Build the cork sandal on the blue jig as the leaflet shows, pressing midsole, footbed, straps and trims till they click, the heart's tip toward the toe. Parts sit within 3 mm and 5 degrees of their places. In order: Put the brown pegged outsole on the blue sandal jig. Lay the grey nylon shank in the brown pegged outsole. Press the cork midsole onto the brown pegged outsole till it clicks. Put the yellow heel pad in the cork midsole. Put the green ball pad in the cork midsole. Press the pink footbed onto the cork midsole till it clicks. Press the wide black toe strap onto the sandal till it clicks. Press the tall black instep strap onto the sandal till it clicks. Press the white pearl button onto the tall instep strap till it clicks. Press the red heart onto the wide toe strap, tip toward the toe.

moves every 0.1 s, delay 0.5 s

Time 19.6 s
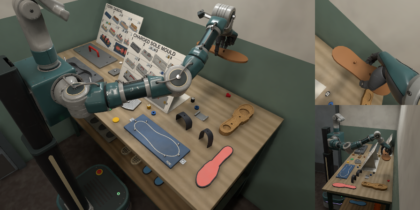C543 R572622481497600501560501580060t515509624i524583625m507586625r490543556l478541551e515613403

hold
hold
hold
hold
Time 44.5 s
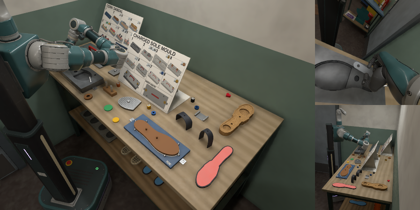C543 R368669528500600500416500446009t518530607i518562608m506544563r490543556l478542551e447643495

B475438478
B475438477
B475438478
B475439478
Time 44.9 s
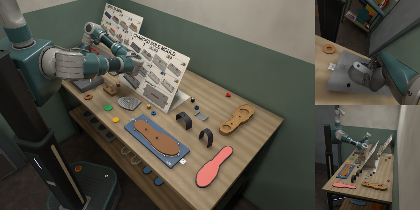C543 R389669516500600500414500450009t518530607i518562608m506544563r490543556l478542551e470643477

B476441479
B477443479
B478446481
B480449482
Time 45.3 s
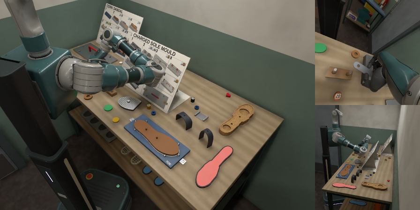C543 R420669496500600501410500456009t518530607i518562608m506544563r490543556l478542551e495643455

B482453483
B483457485
B485462487
B487468489
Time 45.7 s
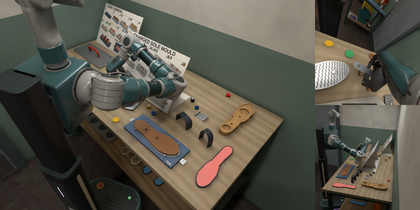C543 R446669477500600501408500461009t518530607i518562608m506544563r490543556l478542551e518643432

B490474490
B492480492
B494486495
B497492497
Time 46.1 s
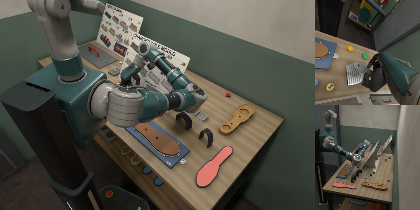C543 R464669463500600501406500465009t518530607i518562608m506544563r490543556l478542551e536643412

hold
hold
hold
R499499499
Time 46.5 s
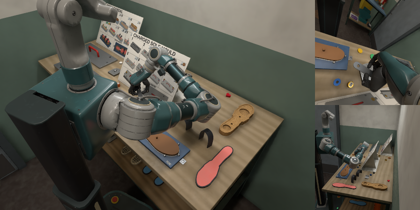C543 R476669452500600501405500468009t518530607i518562608m506544563r490543556l478542551e545643400

hold
hold
hold
Rt499506496i501493497m500501500
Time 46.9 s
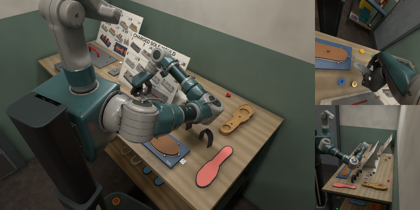C543 R479669449500600501405500469009t518530607i518562608m506544563r490543556l478542551e547643398

hold
hold
R501500490500497500500
R504500479500494500500
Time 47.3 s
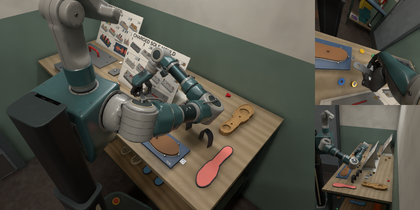C543 R479669450500600501405500469009t518530607i518562608m506544563r490543556l478542551e547643398

R508499466500490500500
R510499457500487499500
R511500452500486499500
R512500451500485500500
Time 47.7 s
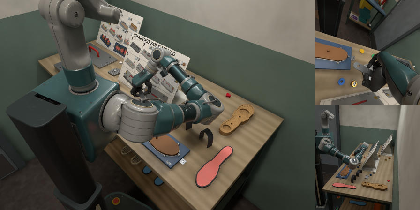C543 R479669449500600501405500469009t517530607i518562609m506545563r490543556l478542551e547643398

R512500450500485500500
R512503450500485500500
R511512453500486500500
R510521459499488500500
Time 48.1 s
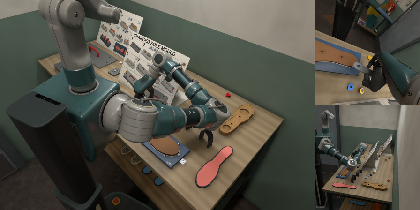C543 R483669435500600501411501455009t517530607i518562609m506545563r490543556l478542551e551644391

R506529472499492499500
R502531486499495499500
R499523496
R499513499
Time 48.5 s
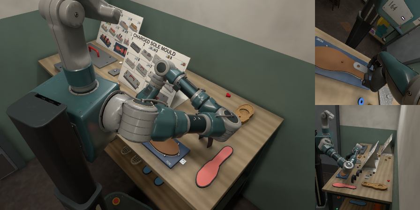C543 R489670415500600503422501438009t517530607i518562609m506545563r490543556l478542551e558644379

R499505500
R499502499
hold
hold
